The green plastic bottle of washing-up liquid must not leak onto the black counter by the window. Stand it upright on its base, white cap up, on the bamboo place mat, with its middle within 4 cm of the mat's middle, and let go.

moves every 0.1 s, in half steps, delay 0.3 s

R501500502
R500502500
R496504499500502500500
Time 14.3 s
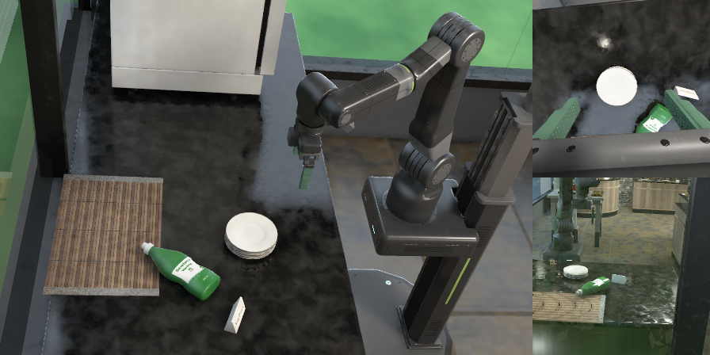C544 R564792567500600500509500400110e645713607

R489508495499504498500
R484514491499506496500
R477520485499508496500
R472526482498510493500
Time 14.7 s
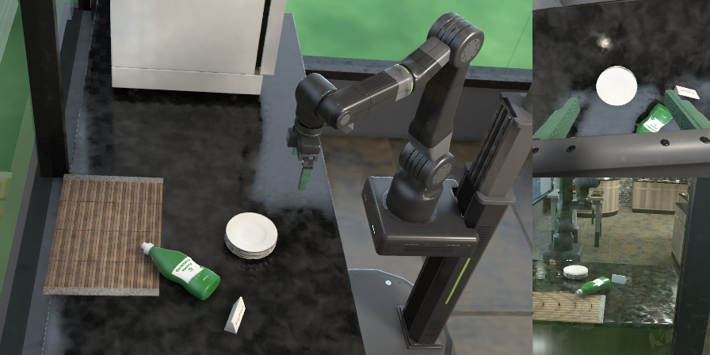C544 R563793566500600500508500400110e644713607

R468530481498512491500
R462534479498512491500
R459538476496514491500
R456540473496516491500
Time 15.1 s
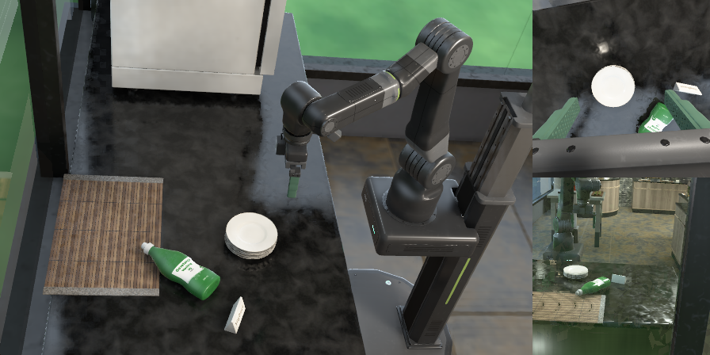C544 R558798563505600499501499400110e637715602

R452542472496516491500
R450544469497516489500
R446546470497518489500
R444546470495518488500
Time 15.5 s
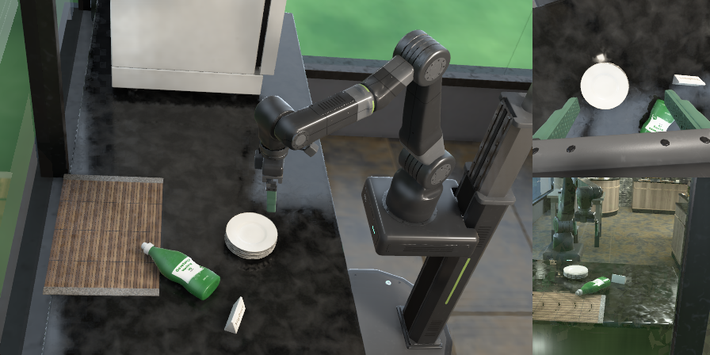C544 R548807557512599496490497401110e624721595

R446544470495518488500
R448544471497518489500
R449544469497518489500
R449542469497518489500
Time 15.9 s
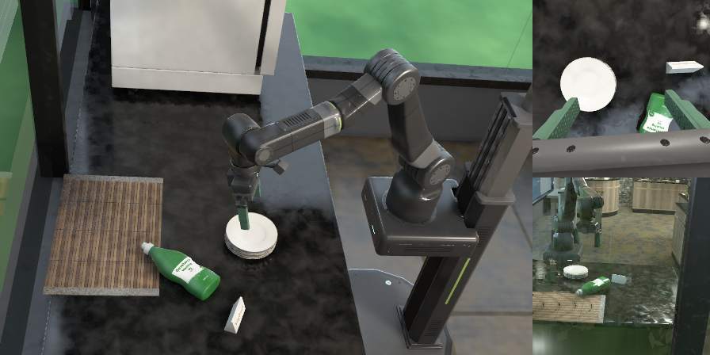C544 R536817550521597491477496403110e608730587

R450538471496518491500
R452536472494518490500
R453536474496516491500
R457536477496514491500
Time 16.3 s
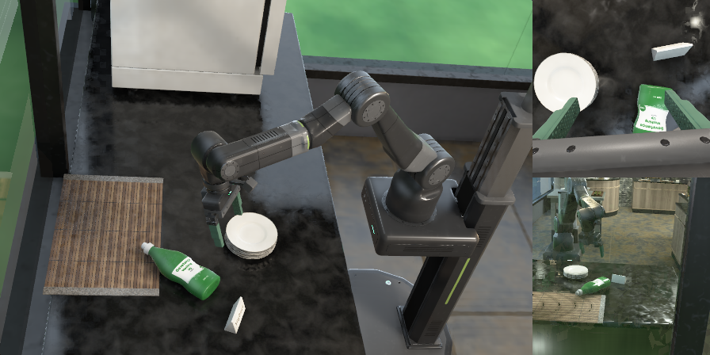C544 R524827543528595486463497407110e594744581

R462532479496514491500
R466528482498512493500
R471524484497510495500
R477518487497508495500
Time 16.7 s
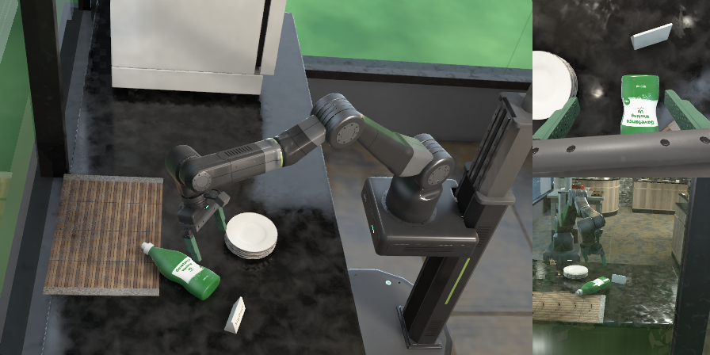C544 R513835537534592480452499412110e582759577

R482512491499506496500
R489508495499504498500
R497504497
hold
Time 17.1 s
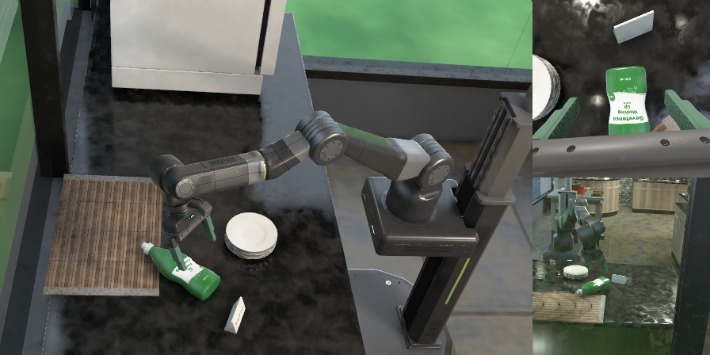C544 R507840533536590477446500416110e575771575

hold
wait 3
R503496503
hold
R503496503
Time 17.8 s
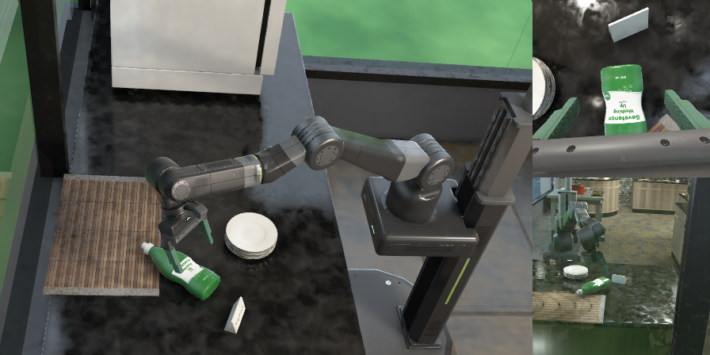C544 R506841532537590476445500416110e573775574

hold
hold
R503504503
R503510503
R501516502
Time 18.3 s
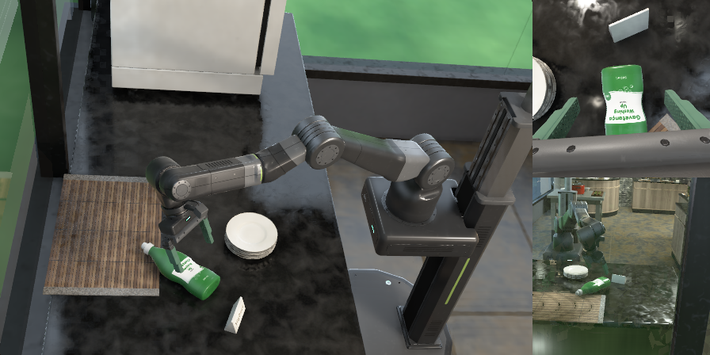C544 R506841532537590476445500416110e573774574

R499524502500502500500
R499530502
R501536504
R501540504
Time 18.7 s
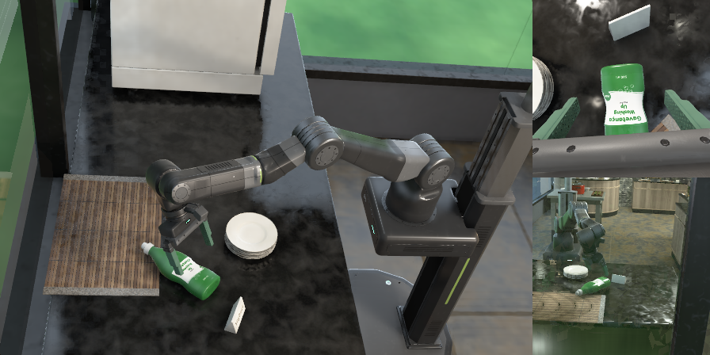C544 R506844532537590476445500417110e573775574

R501542504
R501542504
R501540504
R499534502
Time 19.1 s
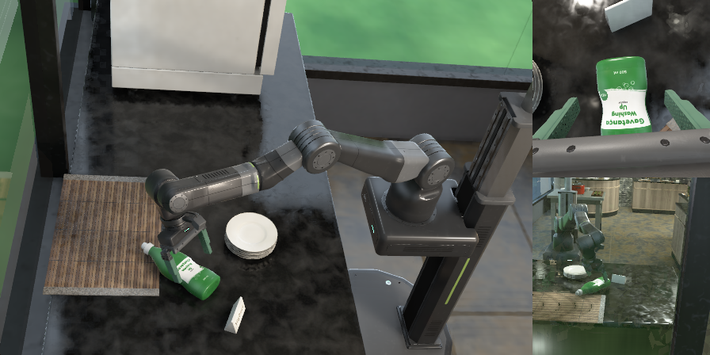C544 R506853533537590476444500417110e571778574

R499528502
R501520502
R501512502
R501504502
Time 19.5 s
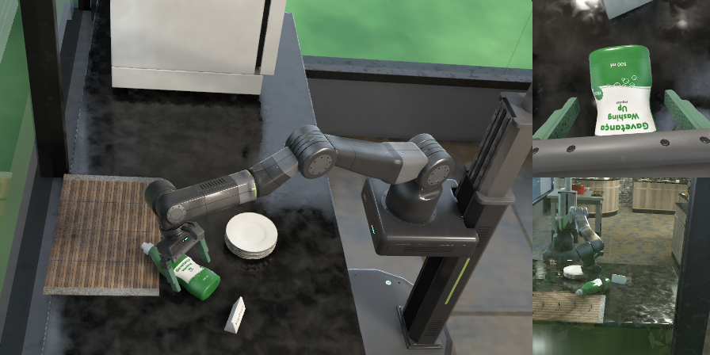C544 R505861533537590475444500417110e570782574

hold
hold
R502498501500500500460
R502498501500500500460
